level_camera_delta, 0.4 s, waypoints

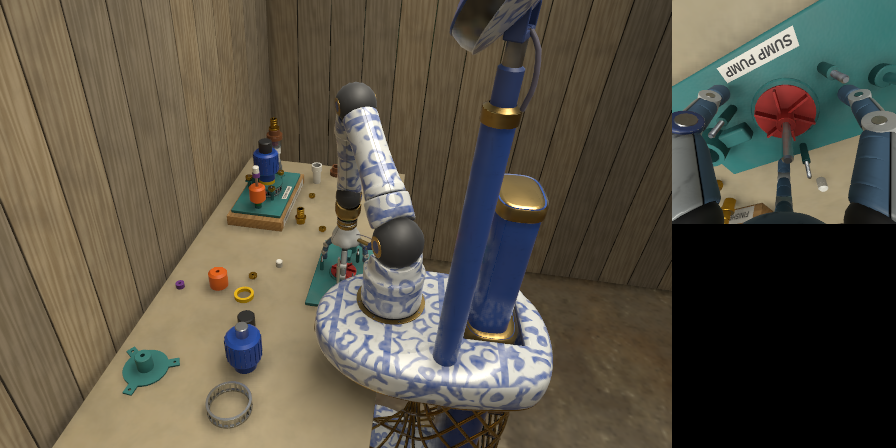R 54 998 1205, -2 100 -1, -91 -2 -42, 131, tips 0 -73 147, 64 36 147, -64 37 147. Base. Camera 1042, 2 57 82, 100 -3 0

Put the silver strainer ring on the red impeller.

R492409494500500500501t500500500i500500500m500500500 B500500500
